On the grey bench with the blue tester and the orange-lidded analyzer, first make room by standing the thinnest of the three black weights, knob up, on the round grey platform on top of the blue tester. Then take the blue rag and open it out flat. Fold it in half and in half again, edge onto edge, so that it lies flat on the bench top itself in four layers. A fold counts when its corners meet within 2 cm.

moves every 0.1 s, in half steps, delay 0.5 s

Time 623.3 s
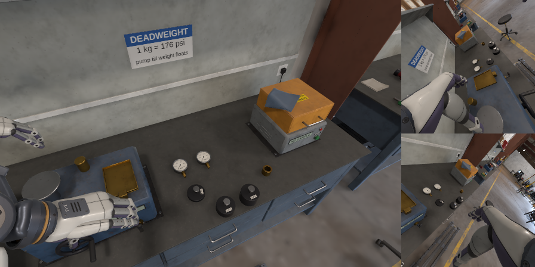C546 R445617295500600500581500559096t515488623i521606624m504606625r487607622l472604602e440609209 L367621347500600500419500441096t515512623i521394624m504394625r487393622l472396602e287624312

hold
E491499
E467495
E434491
E400486
E375483
E363481
E367481
E386484
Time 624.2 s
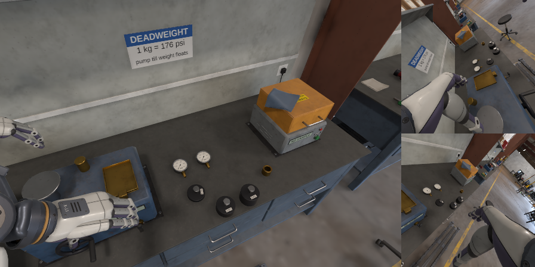C546 R445617295500600500581500559096t515488623i521606624m504606625r487607622l472604602e440609209 L367621347500600500419500441096t515512623i521394624m504394625r487393622l472396602e287624312

E418489
hold
hold
hold
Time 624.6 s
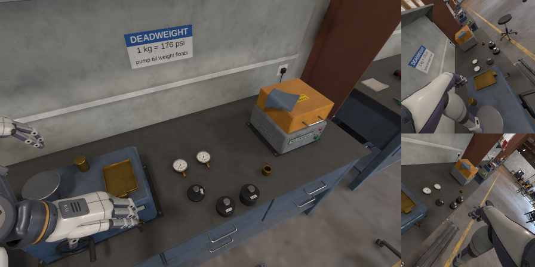C546 R445617295500600500581500559096t515488623i521606624m504606625r487607622l472604602e440609209 L367621347500600500419500441096t515512623i521394624m504394625r487393622l472396602e287624312

hold
hold
hold
hold
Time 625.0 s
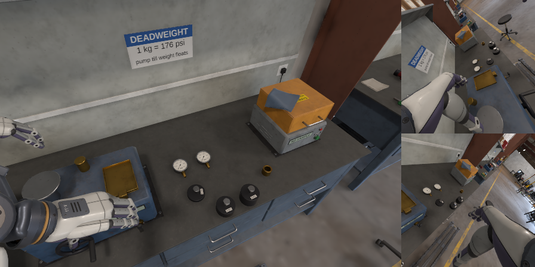C546 R445617295500600500581500559096t515488623i521606624m504606625r487607622l472604602e440609209 L367621347500600500419500441096t515512623i521394624m504394625r487393622l472396602e287624312

hold
B503499503
B507498506
B512498510
B516497513
B521495517
B525494520
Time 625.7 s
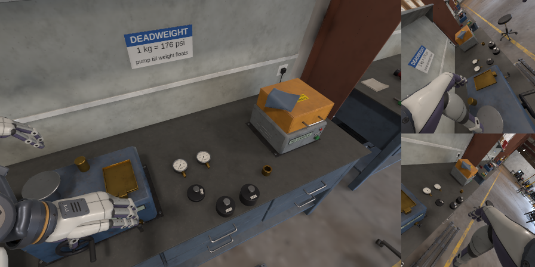C546 R445617295500600500581500559096t515488623i521606624m504606625r487607622l472604602e440609209 L367621347500600500419500441096t515512623i521394624m504394625r487393622l472396602e287624312

B529493523
B532492526
B536490530
B540488532
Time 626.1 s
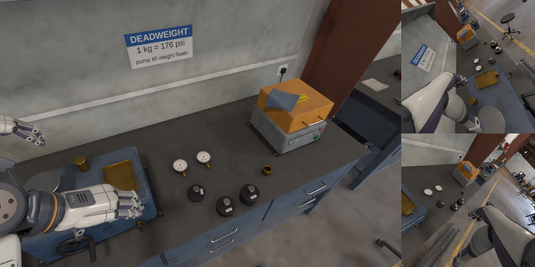C546 R447617301500600500579500562096t515488623i521606624m504606625r487607622l472604602e446609215 L367621350500600500421500438096t515512623i521394624m504394625r487393622l472396602e289624312

B544485535
B547483537
B551481540
B554478542
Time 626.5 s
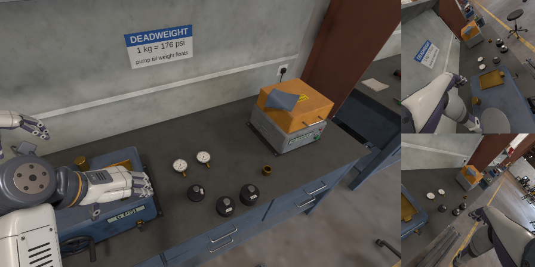C546 R451617313500600500574500567096t515488623i521606624m504606625r487607622l472604602e456609227 L368621356500600500426500433096t515512623i521394624m504394625r487393622l472396602e293624312

B556475544
B558472546
B560468549
B561465550
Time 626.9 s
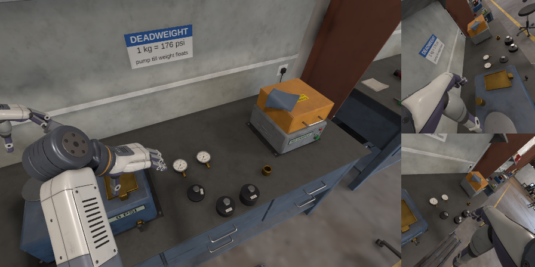C546 R458616329500600500566500575096t515488623i521606624m504606625r487607622l472604602e472609245 L371621363500600500434500425096t515512623i521394624m504394625r487393622l472396602e301625312

B563461551
B563458552
B562455552
B561452553
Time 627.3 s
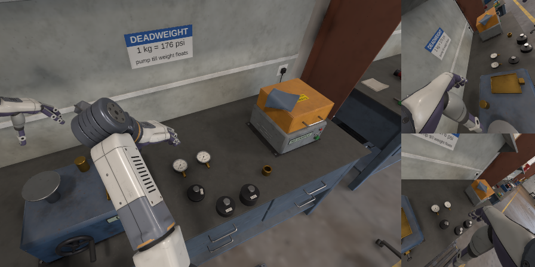C546 R466617349500600500556500583096t515488623i521606624m504606625r487607622l472604602e491609266 L375621371500600500444500417096t515512623i521394624m504394625r487393622l472396602e312625310

B560449554
B558446554
B555445553
B553443553
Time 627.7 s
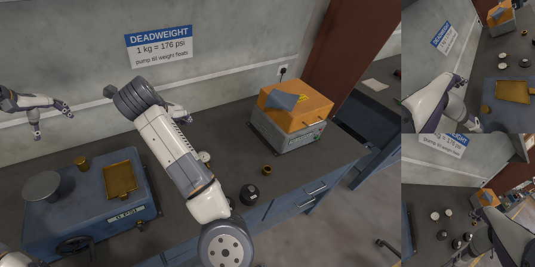C546 R475617368500600500543500590096t515488623i521606624m504606625r487607622l472604602e512609290 L382621377500600500457500410096t515512623i521394624m504394625r487393622l472396602e329625307

B550442553
B547441552
B543441551
B539442549
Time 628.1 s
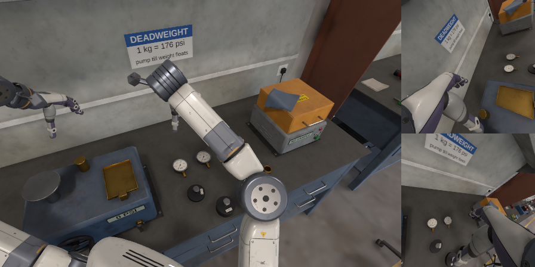C546 R484617385500600500528500596096t515488623i521606624m504606625r487607622l472604602e533609314 L391621379500600500472500404096t515512623i521394624m504394625r487393622l472396602e349625302

B536443547
B533443546
B529445545
B526448543
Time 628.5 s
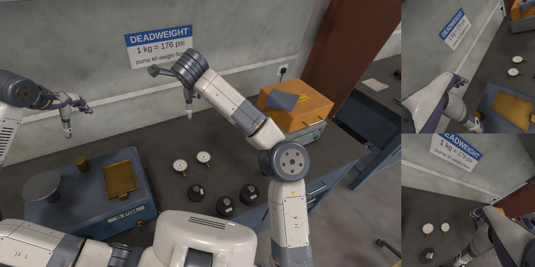C546 R492617399500600500514500599096t515488623i521606624m504606625r487607622l472604602e551609336 L401621378500600500486500401096t515512623i521394624m504394625r487393622l472396602e371625296

B523451540
B519453538
B516456535
B514460532
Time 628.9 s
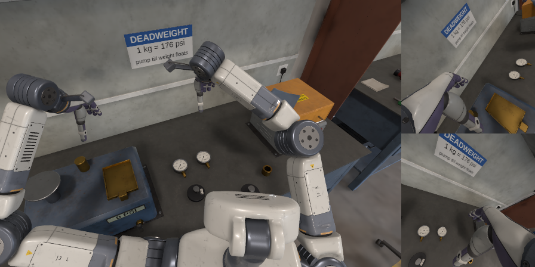C546 R499617408500600500500500600096t515488623i521606624m504606625r487607622l472604602e566609353 L411621375500600500500500400096t515512623i521394624m504394625r487393622l472396602e393625290

B512463529
B510468526
B508472523
B506476521
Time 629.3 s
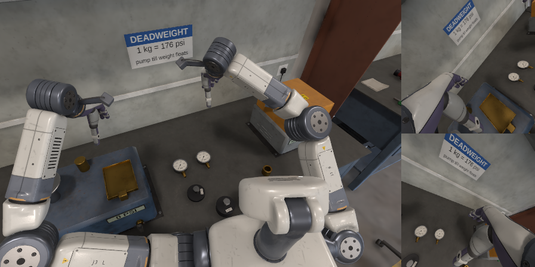C546 R504617413500600500489500599096t515488623i521606624m504606625r487607622l472604602e576609366 L420621371500600500511500401096t515512623i521394624m504394625r487393622l472396602e411625284

B505480517
B504484513
B502488510
B501492506
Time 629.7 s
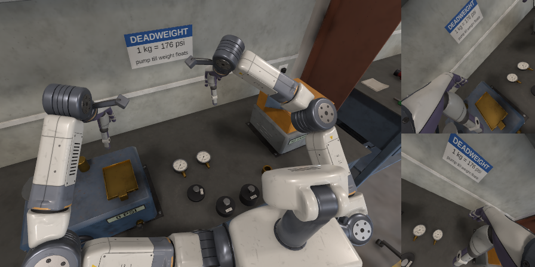C546 R507617415500600500481500598096t515488623i521606624m504606625r487607622l472604602e583609374 L427621367500600500519500402096t515512623i521394624m504394625r487393622l472396602e425624280

hold
hold
hold
L513522504498502500500t500490501i500510501m500511500r500511500l500508504
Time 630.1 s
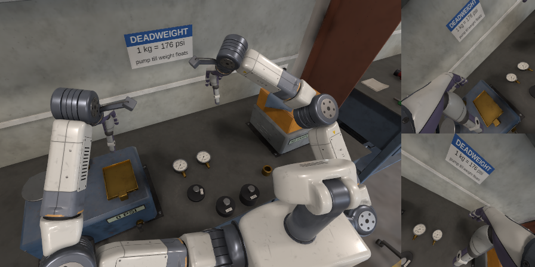C546 R509617416500600500477500597096t515488623i521606624m504606625r487607622l472604602e586609378 L430621365500600500523500403096t515512623i521394624m504394625r487393622l472396602e432624277

L534544512t500489501i500512501m500512500r500512500l500509505
L557574521494504499500t500487501i500514501m500512500r500512500
L570594527492506499500t500488500i500511500m500512500r500512500l501507503
L578608529492506499500t500488500i500512500m500512500r500512500l501509503
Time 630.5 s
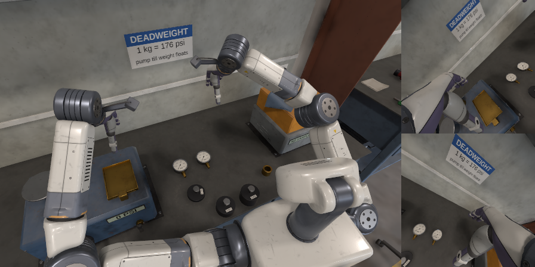C546 R509617416500600500477500597096t515488623i521606624m504606625r487607622l472604602e586609379 L431621364500600500523500403096t515512623i521394624m504394625r487393622l472396602e433624277

L580608529492506499500t500488500i500510500m500512500r500512500l501510502
L580606527492506497500t500494500i500501500m500501500r500505500l500508501
L582608527492506497500t501482498i500507499m500504499r500504500l500506500
L582608529494506499500t500498500i500503500m500502500
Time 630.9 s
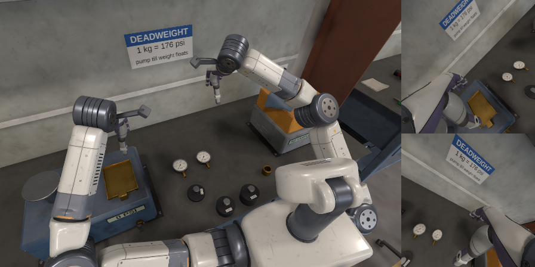C546 R509617416500600500477500597096t515488623i521606624m504606625r487607622l472604602e586609379 L440634367500600496520496402074t515498625i521410626m504408625r488408622l472405607e430629277

L580608529492506499500t501485498i500512499m500508499
L580608529492506499500t499506500i500499500m500502500e509466552
L580606529492506497500t499505500
L580606531494506497500t499509501
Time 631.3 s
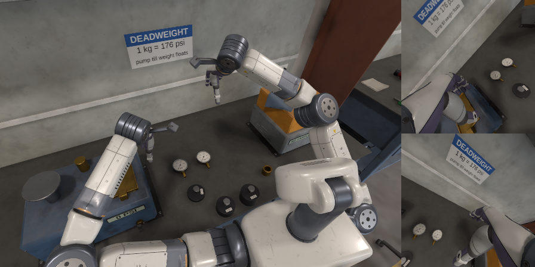C546 R509617416500600500477500597096t515488623i521606624m504606625r487607622l472604602e586609379 L456656373501600491516491402053t515485624i521418626m504416625r488418622l473417609e429630280

L578606529494506499500
L577610526494506499500
L573614524494506499500
L555620512496504497500e525502606
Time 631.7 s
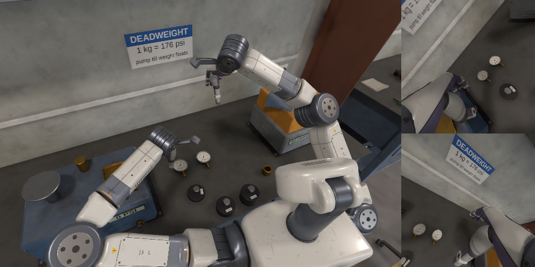C546 R509617416500600500477500597096t515488623i521606624m504606625r487607622l472604602e586609379 L473677378501599485512485402044t515481624i521423625m504422625r488420622l473418609e431623290

L535624498e496546589
L516608489e482564564
L506580489e484552544
L501542494
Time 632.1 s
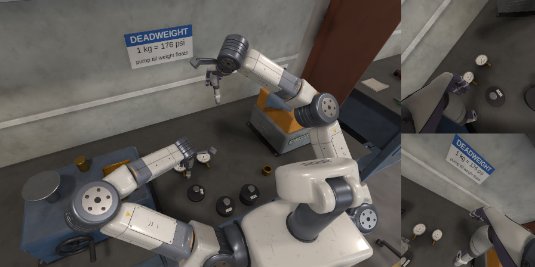C546 R509617416500600500477500597096t515488623i521606624m504606625r487607622l472604602e586609379 L488699383501598480508480402050t515486624i521421625m504421625r488420622l473418609e438614311

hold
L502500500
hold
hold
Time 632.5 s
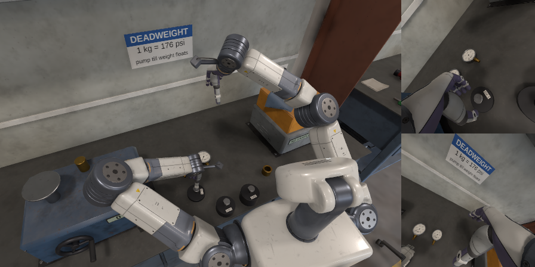C546 R508617416500600500477500597096t515488623i521606624m504606625r487607622l472604602e586609378 L493720382502598479507479402050t515486624i521421625m504421625r488420622l473418609e437623325

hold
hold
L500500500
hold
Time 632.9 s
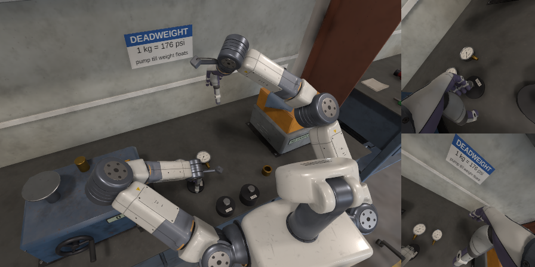C546 R509617416500600500477500597096t515488623i521606624m504606625r487607622l472604602e586609379 L493722381502598480507480402050t515486624i521421625m504421625r488420622l473418609e437624326

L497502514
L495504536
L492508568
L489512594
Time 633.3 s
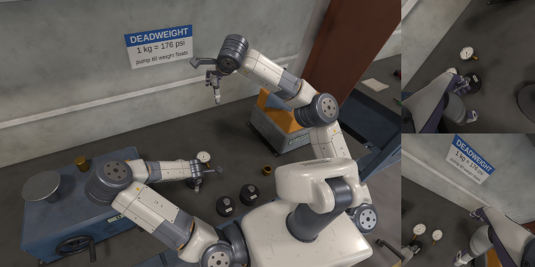C546 R509617416500600500477500597096t515488623i521606624m504606625r487607622l472604602e586609379 L493722381502598480507480402050t515486624i521421625m504421625r488420622l473418609e437624326

L489528583
L493548548500500500500
L497556514
L500552500
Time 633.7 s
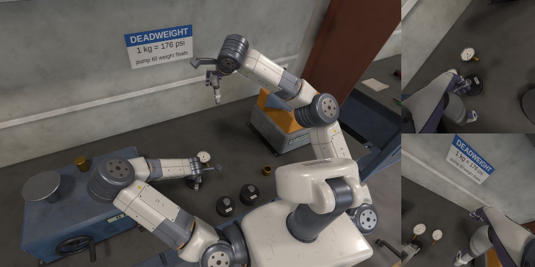C546 R508617416500600500477500597096t515488623i521606624m504606625r487607622l472604602e586609379 L492723388502598480507480402050t515486624i521421625m504421625r488420622l473418609e439624330

L500540498
L500530498
L500520500
L500514500
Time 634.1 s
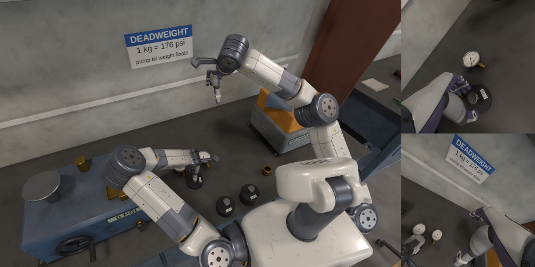C546 R509617416500600500477500597096t515488623i521606624m504606625r487607622l472604602e586609379 L491731399502598479507479402050t515486624i521421625m504421625r488420622l473418609e443628340

hold
Lm500499501
Li501497501
Li501496501
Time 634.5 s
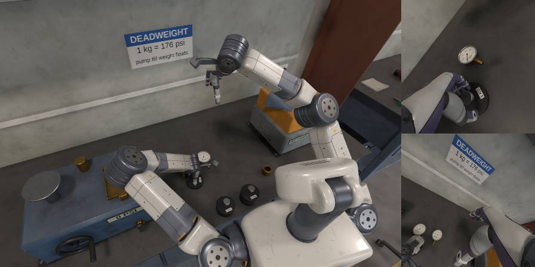C546 R509617416500600500477500597096t515488623i521606624m504606625r487607622l472604602e586609379 L491737399502598480507480402049t515486624i521422625m504421625r488420622l473418609e442632342

Lm500498501
Lt500495500i500503501m500504501r500505500l500504500
L499508494
L499504494t500495500i500504500m500505500r500505500l500504500
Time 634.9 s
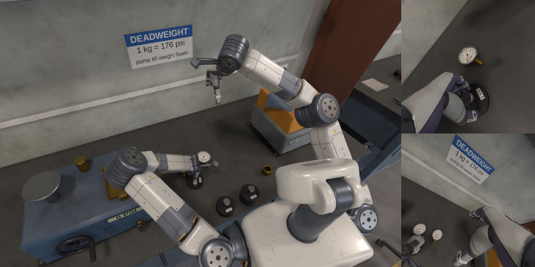C546 R509617416500600500477500597096t515488623i521606624m504606625r487607622l472604602e586609379 L491737400502598481507481402048t515486624i521423625m504422625r488420622l473418609e442633342

L499500492t500495500i500505500m500506500r500505500l500504500
L499496492t500496500i500505500m500506500r500505500l500504500
Lt500496500i500504500m500505500r500505500l500504500
Lt500496500i500505500m500506500r500505500l500504500
Lt500495500i500505500m500506500r500505500l500505500
Lt500495500i500505500m500505500r500505500l500505500
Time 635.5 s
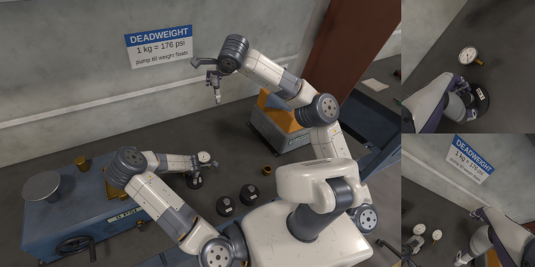C546 R509617416500600500477500597096t515488623i521606624m504606625r487607622l472604602e586609379 L491737399502598480507480402039t515481624i521427625m504427625r488426622l473423609e442632342

Lt500495500i500499500m500506500r500505500l500505500
Lt500495500m500506500r500505500l500505500
Lt500495500m500501500r500505500l500505500
Lt500495500r500505500l500505500
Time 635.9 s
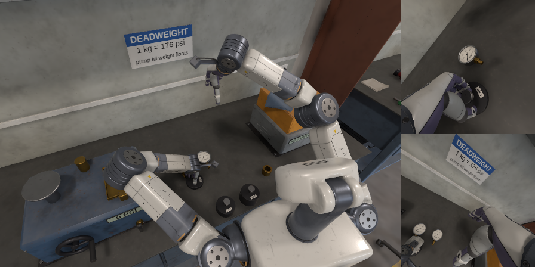C546 R509617416500600500477500597096t515488623i521606624m504606625r487607622l472604602e586609379 L491736398502598480507479402029t515476625i521431625m504433626r488431622l473428609e442632342

Lt500495500m500499499r500505500l500505500
Lt500498500i500502500m500503499r500502500
Lt501488496i500508498m500507498
Lt502483493i500511497m500508497
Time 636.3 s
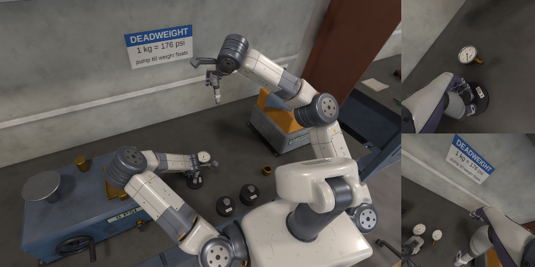C546 R509617416500600500477500597096t515488623i521606624m504606625r487607622l472604602e586609379 L490736398502598479507479402020t515470625i521431626m504439626r488437622l472434609e442632342

Lt502481492m500508497
Lt502478491i499511497
Lt503475490i499513496m501507497
Lt502476490i499514496
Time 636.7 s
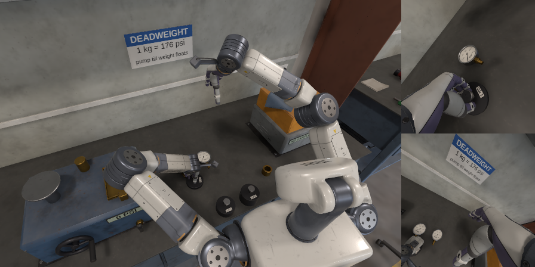C546 R509617416500600500477500597096t515488623i521606624m504606625r487607622l472604602e586609379 L491736398502598479507479402018t515468625i521431626m504438626r488442622l472439609e442632342

Lt502476490
hold
hold
L499474504
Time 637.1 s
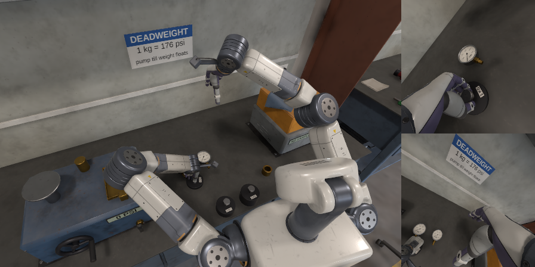C546 R509617416500600500477500597096t515488623i521606624m504606625r487607622l472604602e586609379 L491737398502598480507480402013t516465624i521433625m503441625r488442622l472440609e442632342

L497450508
L494416519t502476489i499517495m501508497e494466464
L491394525t502473487i499520493m501509496e486474455
L486372530t503469485i498522493m501510496e490470453
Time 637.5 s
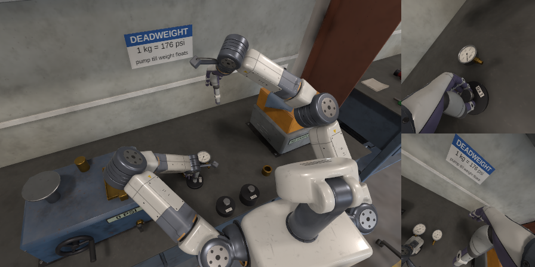C546 R509617416500600500477500597096t515488623i521606624m504606625r487607622l472604602e586609379 L491737398502598480507480402013t516465624i521433625m504441625r488442622l472440609e442632342

L483374527t503468484i498523492e497466459
L476376522m500511495r500501500l500501500
L468384510500498500500
L456388494500494500500
